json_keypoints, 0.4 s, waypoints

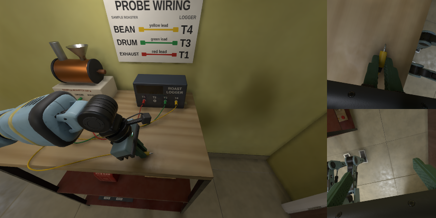R 278 -439 191, 0 0 -100, 0 -100 0, 110. L 413 94 19, 4 -38 -93, -99 -11 0, 12. Base. Head 4 40. Camera 223 6 390, 76 6 -65, 7 -100 0
{"right": {"points": [277.6, -438.9, 310.6, 277.6, -373.9, 190.6, 277.6, -503.9, 190.6]}, "left": {"points": [407.9, 139.1, 130.5, 397.2, 92.3, 19.4, 428.6, 95.7, 19.5]}, "base": [0.0, 0.0, 0.000], "head": [0.073, 0.707]}

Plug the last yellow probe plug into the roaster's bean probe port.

{"left": {"points": [407.9, 139.0, 152.9, 402.9, 92.9, 41.8, 422.8, 95.0, 41.8]}}
